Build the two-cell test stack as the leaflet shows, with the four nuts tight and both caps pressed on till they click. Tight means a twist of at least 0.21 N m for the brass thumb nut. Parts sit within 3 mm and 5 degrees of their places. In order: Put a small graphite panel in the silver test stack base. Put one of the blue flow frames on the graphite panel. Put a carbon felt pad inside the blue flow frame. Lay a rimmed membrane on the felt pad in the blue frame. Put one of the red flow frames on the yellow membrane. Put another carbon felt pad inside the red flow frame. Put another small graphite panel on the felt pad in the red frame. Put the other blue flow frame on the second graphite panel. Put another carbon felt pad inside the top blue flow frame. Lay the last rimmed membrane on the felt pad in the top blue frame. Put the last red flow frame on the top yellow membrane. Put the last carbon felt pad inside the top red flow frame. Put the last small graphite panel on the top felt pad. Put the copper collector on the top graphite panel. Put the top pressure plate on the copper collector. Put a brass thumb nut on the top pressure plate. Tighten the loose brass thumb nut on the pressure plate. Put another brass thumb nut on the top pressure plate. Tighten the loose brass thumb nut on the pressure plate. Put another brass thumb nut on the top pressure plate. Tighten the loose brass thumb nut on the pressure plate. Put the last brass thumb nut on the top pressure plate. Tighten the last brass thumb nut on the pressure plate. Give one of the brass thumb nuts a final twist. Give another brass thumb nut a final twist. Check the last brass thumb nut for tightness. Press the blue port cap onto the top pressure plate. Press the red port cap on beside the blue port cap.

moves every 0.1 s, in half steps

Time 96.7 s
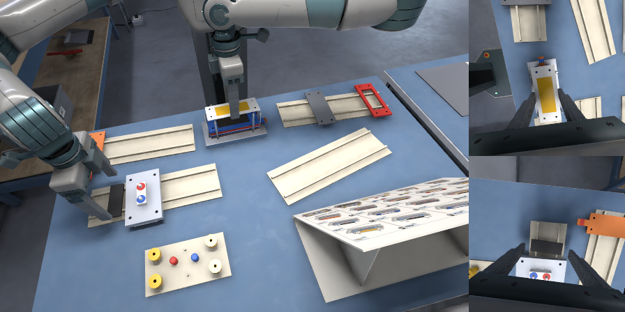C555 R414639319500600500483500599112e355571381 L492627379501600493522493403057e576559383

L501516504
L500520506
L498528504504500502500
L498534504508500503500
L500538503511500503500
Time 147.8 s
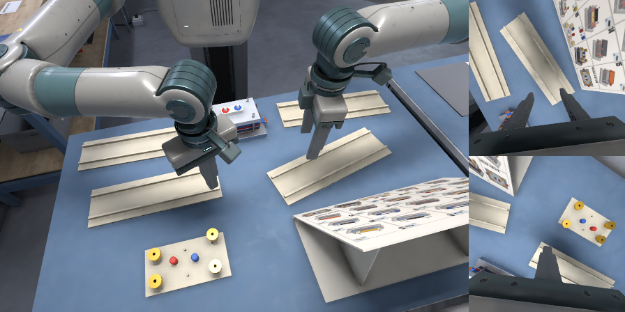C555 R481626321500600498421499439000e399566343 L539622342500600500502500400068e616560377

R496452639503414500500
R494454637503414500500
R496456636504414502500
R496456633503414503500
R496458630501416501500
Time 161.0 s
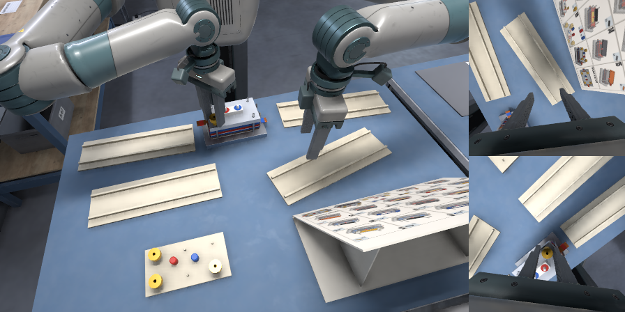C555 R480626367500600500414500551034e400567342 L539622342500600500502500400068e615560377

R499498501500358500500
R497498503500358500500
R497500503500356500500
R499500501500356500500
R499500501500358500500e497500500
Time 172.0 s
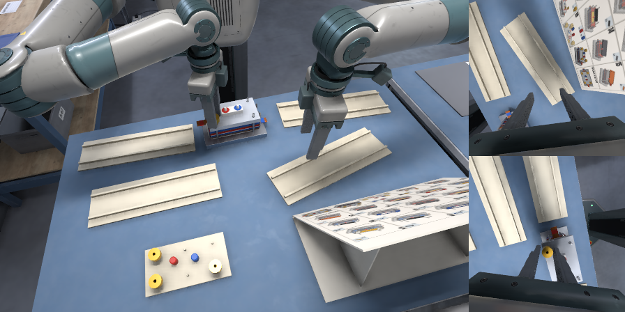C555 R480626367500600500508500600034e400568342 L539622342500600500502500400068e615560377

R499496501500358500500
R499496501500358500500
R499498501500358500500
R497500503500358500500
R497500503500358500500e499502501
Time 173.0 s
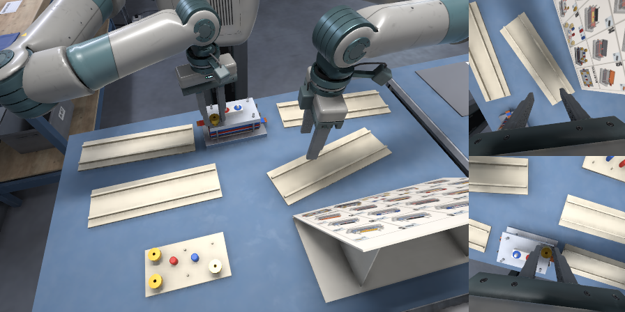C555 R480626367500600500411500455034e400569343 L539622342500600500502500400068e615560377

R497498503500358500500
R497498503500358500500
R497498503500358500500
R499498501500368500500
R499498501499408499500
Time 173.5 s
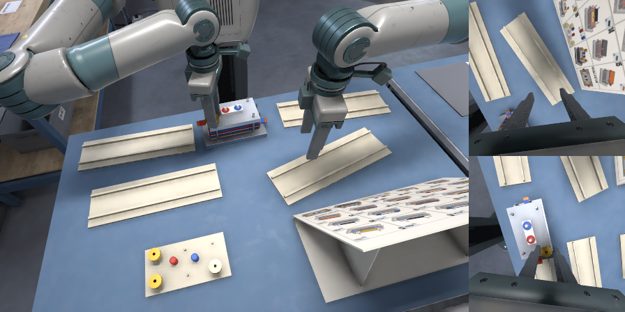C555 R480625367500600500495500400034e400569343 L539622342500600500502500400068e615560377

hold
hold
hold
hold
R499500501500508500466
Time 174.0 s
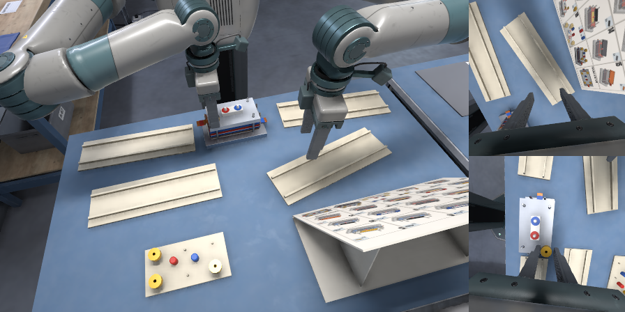C555 R480625367501600500515500401034e400570343 L539622342500600500502500400068e615560377

R499500501500546500500
R499500501500592500500e500492500
R498498504500626500500e496458498
R498498504500638500500
R497496500500642500500e494466500
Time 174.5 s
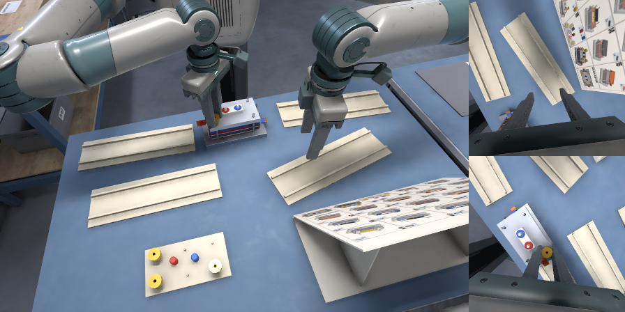C555 R480626368500600500444500417025e399565342 L539622342500600500502500400068e615560377

R496496498500642500500
R496496498500642500500
R497496500500642500500
R497496500500642500500
R497496500500642500500
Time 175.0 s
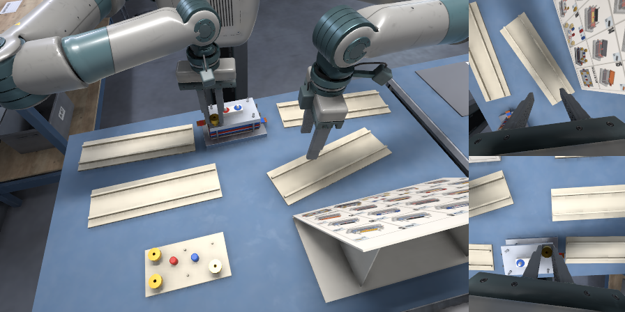C555 R480626368500600500400500508025e399563342 L539622342500600500502500400068e615560377

R499496499500642500500e494492500
R499496499500644500500
R499498499500644500500
R499498499500644500500
R499498499500642500500
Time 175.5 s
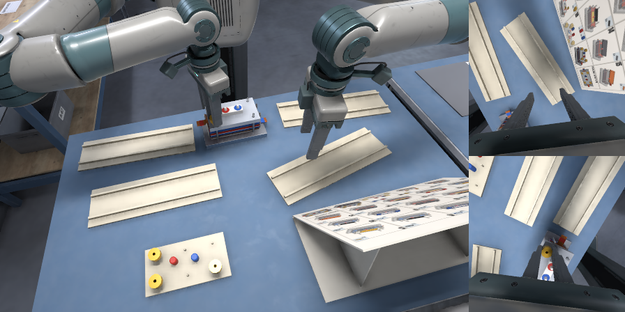C555 R480626368500600500459500591025e399562342 L539622342500600500502500400068e615560377

R499496499500642500500e499490501
R499496499500642500500
R497496500500642500500
R499496501500642500500
R497496500500644500500
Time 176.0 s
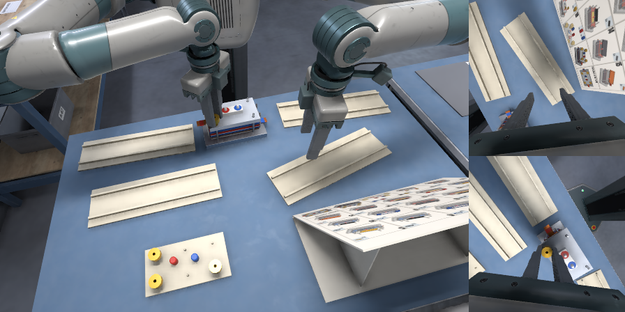C555 R480626367500600500559500581025e399560343 L539622342500600500502500400068e615561377

R497496500500644500500
R497496500500642500500
R499496501500642500500
R497496500500642500500
R497496500500642500500
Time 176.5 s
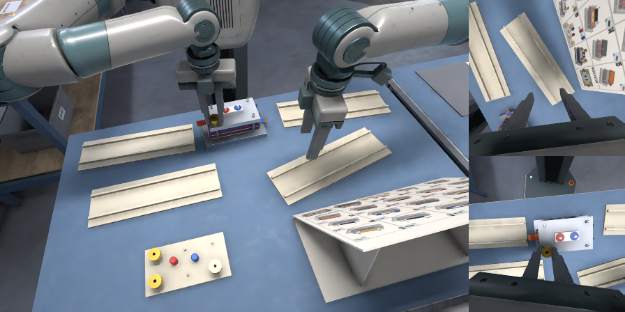C555 R480626367500600500599500488025e399558343 L539622342500600500502500400068e615561377

R497496500500642500500
R497496500500640500514
R497494500500576500509e494488500
R497496503500484500500
R497498503500408500500
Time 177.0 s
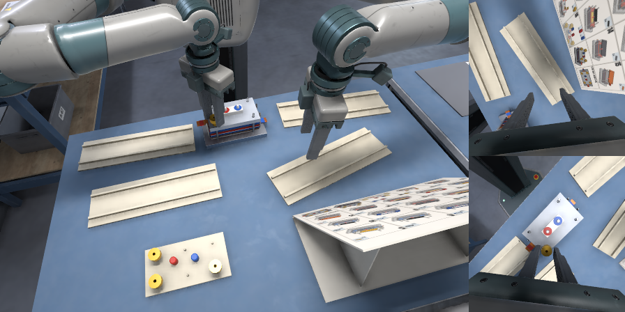C555 R480625367500600500580500440034e399556343 L539622342500600500502500400068e615560377

R498500504500370500500
R500498500500360500500
R500498500500358500500
R499498501500358500500
R497500503499358499500e499506501
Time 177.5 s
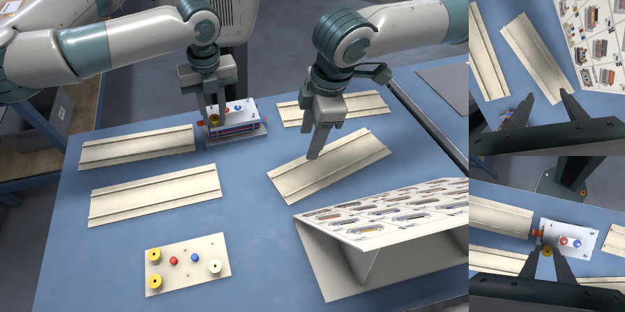C555 R480625367500600500593500538034e399559343 L539622342500600500502500400068e615560377

R497500503499358499500
R497500503499358499500
R499498501500358500500
R499498501500358500500
R499498501500358500500
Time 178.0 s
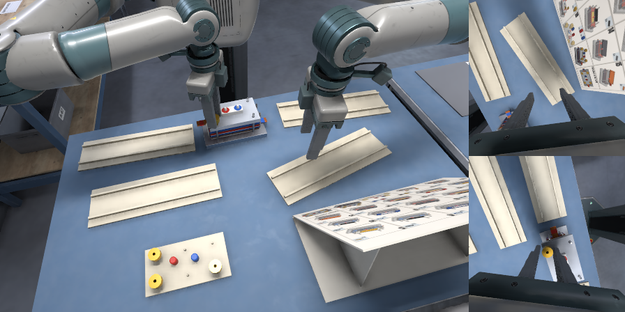C555 R480626367500600500512500599034e399560343 L539622342500600500502500400068e615560377

R499498501500358500500
R497498503500358500500
R497498503500358500500e497504500
R498500504500358500500
R499500501500358500500
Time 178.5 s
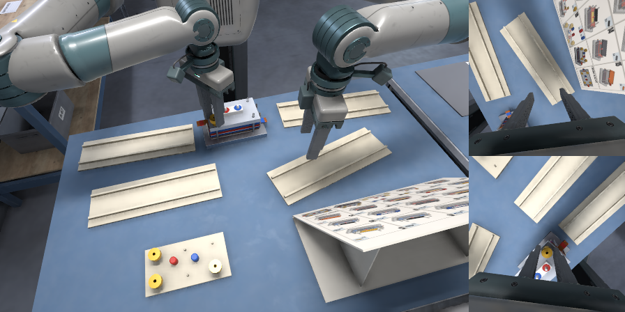C555 R480626367500600500419500559034e399561343 L539622342500600500502500400068e615560377

R500500503500358500500
R499498501500358500500
R497498503500358500500
R497498503500358500500
R498498504499358499500
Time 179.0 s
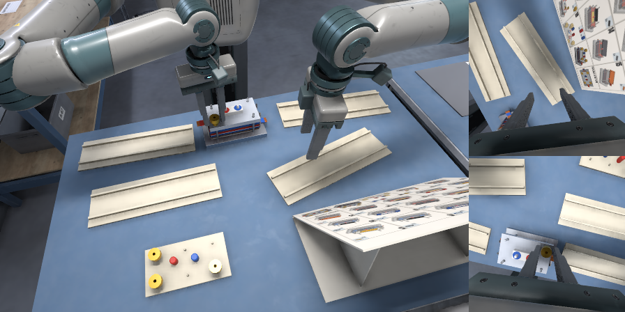C555 R480626367500600500409500459034e399563342 L539622342500600500502500400068e615560377

R500498503499358499500
R500498503500358500500
R499500501499358501500
R499500501499358501500
R499500501500400500466
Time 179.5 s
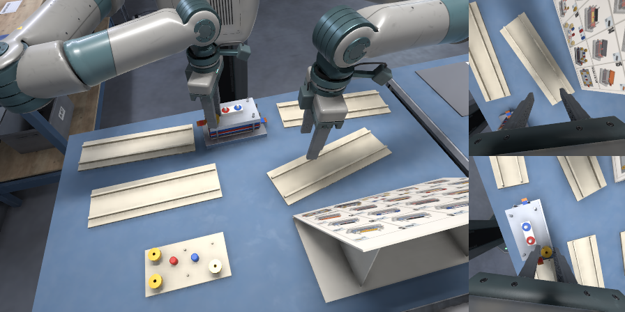C555 R480626367500600500491500400034e400565342 L539622342500600500502500400068e615560377

R499498501500486500500e497496500
R497496500499570499500
R497496500499618499500
R497496500500636500500
R497496500500640500500e497492500
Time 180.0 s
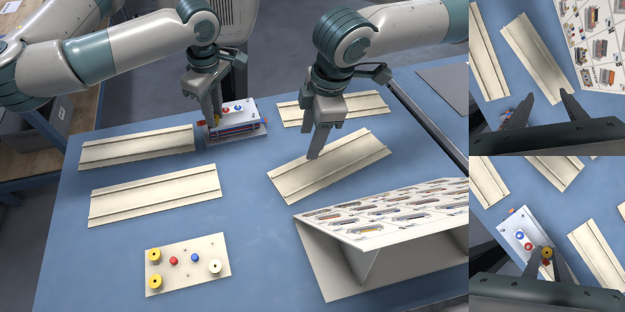C555 R480626368500600500440500420027e399564342 L539622342500600500502500400068e615560377

R497496500500642500500
R497498500500642500500
R499498499500642500500
R497496500500642500500
R497496500500642500500e501490501
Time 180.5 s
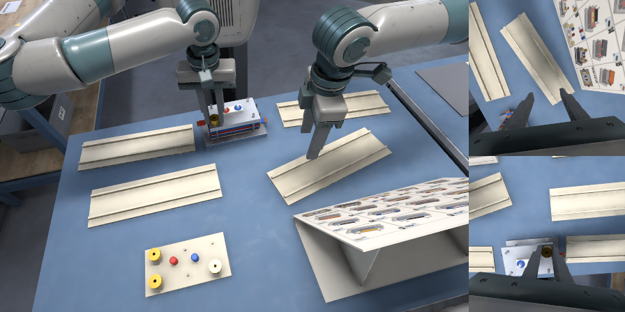C555 R480626368500600500401500511027e399563342 L539622342500600500502500400068e615560377

R497496500500642500500
R497496500500642500500
R497496500500642500500
R499496499500642500500
R499496499500642500500
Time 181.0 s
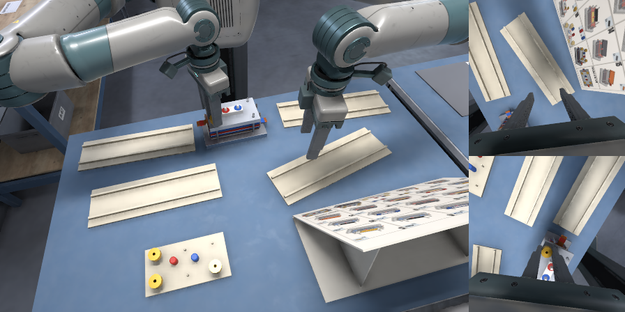C555 R480626368500600500459500591027e399562342 L539622342500600500502500400068e615561377

R499496499500642500500
R499494499500642500500e494486500
R499494499500642500500
R499494499500642500500
R497494497500644500500
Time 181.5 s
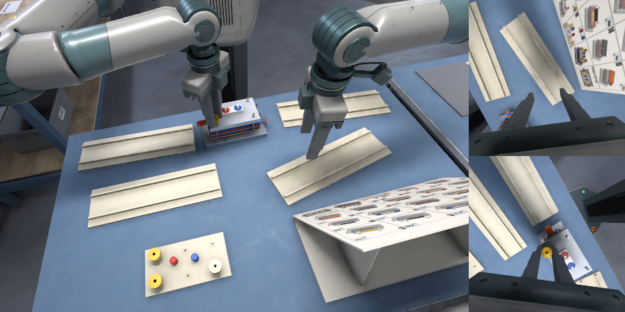C555 R480626367500600500557500582027e399560342 L539622342500600500502500400068e615560377

R497494497500644500500
R497494497499644499500e497484503
R499494499499644499500
R499494499497644500500
R499494499497630500500
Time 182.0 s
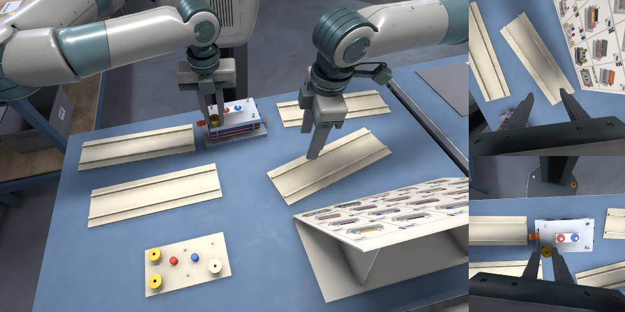C555 R480626367500600501600500493027e399558343 L539622342500600500502500400068e615560377

R499494499497588500500
hold
R497494500500518500500
hold
hold
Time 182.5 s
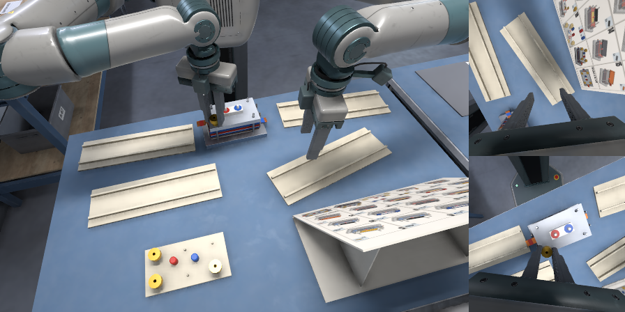C555 R480626367500600500594500467027e399557343 L539622342500600500502500400068e615560377

R497494500500506500514
R497494500500504500510
hold
hold
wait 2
R499496501
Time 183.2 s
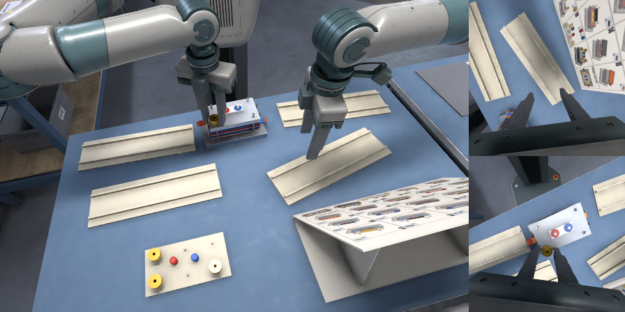C555 R480625367500600501594500466037e399557343 L539622342500600500502500400068e615560377

R499480501
R499458499499496499509
R500444473497476500500
R502444442499450501500
R502464409500428500500
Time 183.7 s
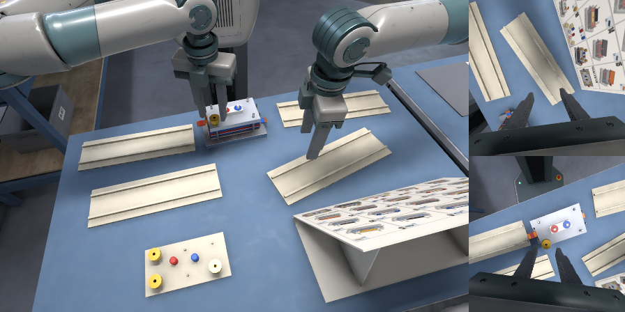C555 R480618363500600500597500478046e398552343 L539622342500600500502500400068e615560377

R498490391500414500500
R496514379500406500500
R498526378499402499500
R498530378499402499500
R499530377497400500500
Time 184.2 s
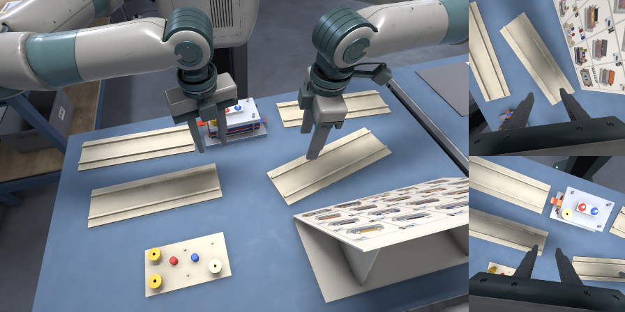C555 R480619338500600501590499544046e396558343 L539622342500600500502500400068e615560377

R499530377497398500500
R499528380497398500500
R500528381496398498500
R502526380496400498500
R505526380496402498500
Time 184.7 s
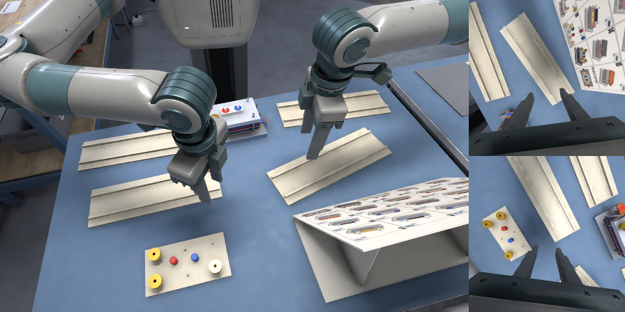C555 R481625311500600501535499594046e402562342 L539622342500600500502500400068e615560377

R503526381497404500500
R503526384497406500500
R500526387497408500500
R501528394496414498500
R502532412496428498500
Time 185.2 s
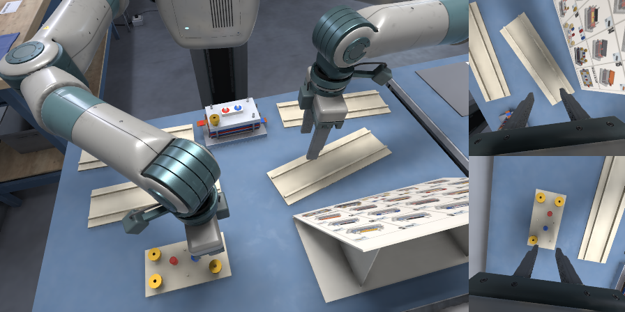C555 R482631287500600502467498595046e416565341 L539622342500600500502500400068e615560377

R502534436497446500500
R502526463497468500500
hold
hold
hold
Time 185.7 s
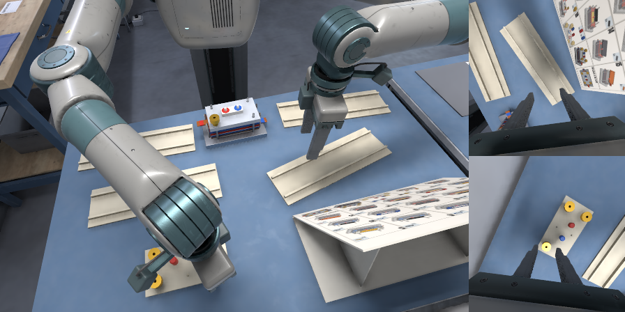C555 R482636278500600501445499584046e425567342 L539622342500600500502500400068e615560377

hold
hold
R499518501
R500534500
R499548501
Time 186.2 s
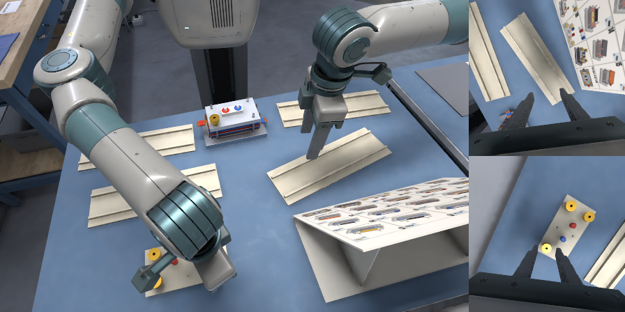C555 R483640278500600501445500584046e426569342 L539622342500600500502500400068e615560377

R499544501
R497530503
hold
hold
hold
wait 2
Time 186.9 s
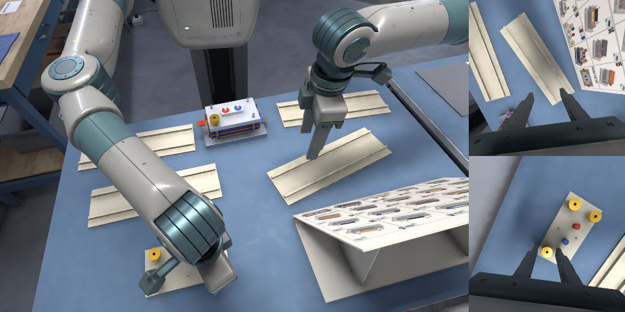C555 R482645277500600500445500584046e426572342 L539622342500600500502500400068e615560377

R497498503 L515494502
L534492502
L558490502
L571492501
L566498502
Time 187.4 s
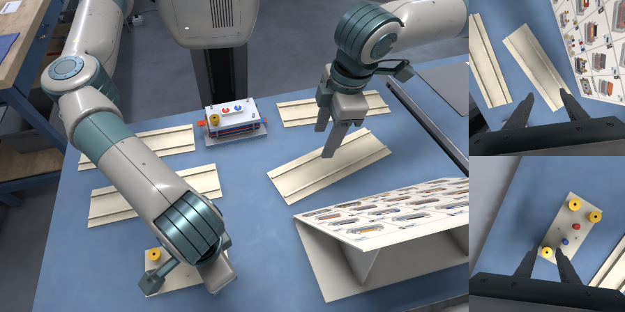C555 R482645277500600500445500584046e426572342 L549621342500600500502500400068e621560383

L551504503
L527506503
hold
L501498501
hold
hold
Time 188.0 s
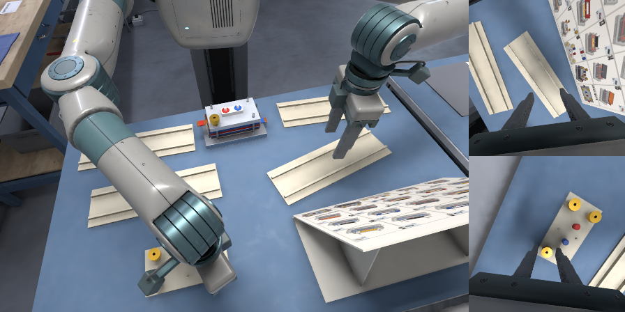C555 R482645277500600500445500584046e426572342 L554622342500600500502500400068e624561388

hold
R498498504499500501460
R498498504499500501460
R497498503500500500469
hold
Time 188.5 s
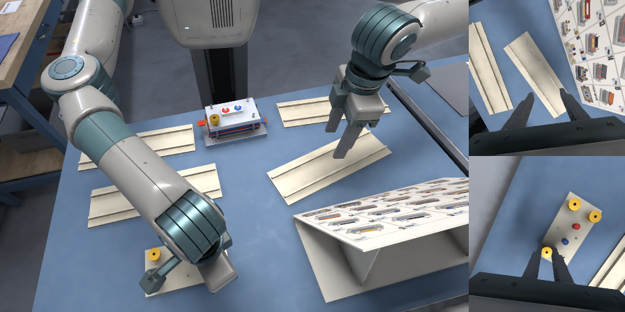C555 R482645277500600500445500584025e426572342 L554622342500600500502500400068e624561388

R497484503
R499462501
R499442514497490500500
R502432536497474500500
R508434566500452500500
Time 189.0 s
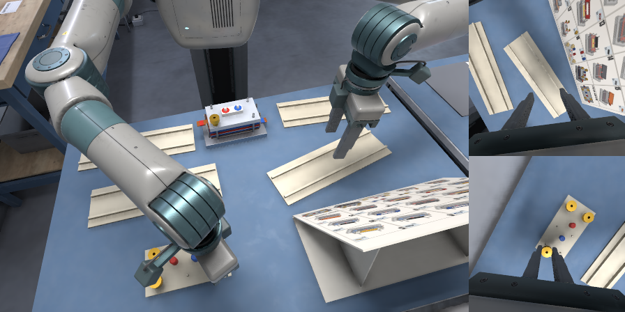C555 R483637280500600499438501579025e423568341 L554622342500600500502500400068e624561388

R515440594503430500500 L497498503
R521452616503414500500
R522460626503406500500
R522466626503404500500
R522468626503404500500
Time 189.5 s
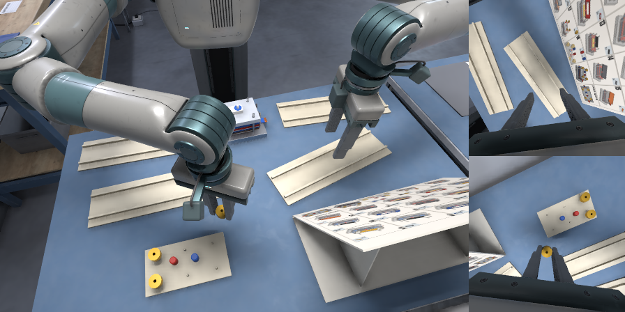C555 R487627304500600499403500526025e411562341 L554622342500600500502500400068e624561388

R522470626501402501500
R523470627501402501500
R523470627503402500500
R520470630503402500500
R519472631503402500500
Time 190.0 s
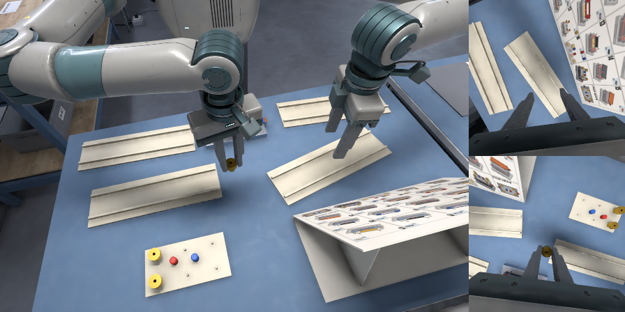C555 R492621331500600499410500456025e408559342 L554622342500600500502500400068e624561388

R521472634501402501500
R524472634501402501500
R526472630501402501500
R523472630501402501500
R520470630501402501500e548482500
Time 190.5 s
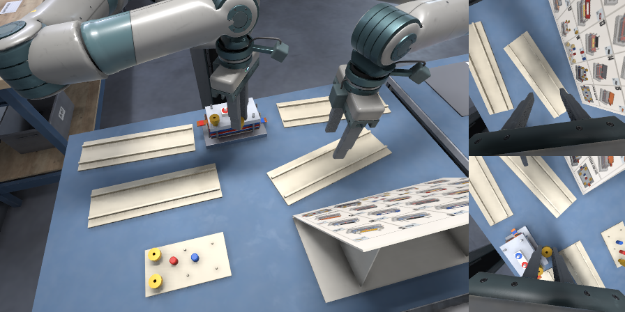C555 R497615358500600499463499407025e414556341 L554622342500600500502500400068e624561388

R519470631501402501500
R523470630501402501500
R525480620503408500500
R522496604503420500500
R514516579503440500500
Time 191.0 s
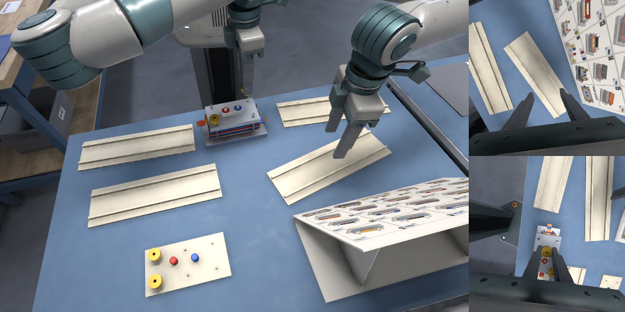C555 R502612383500600499529499404025e428554342 L554622342500600500502500400068e624561388

R507530553500460500500
R503540530500478500500
R501544516
R500538508
R498524504500498500500
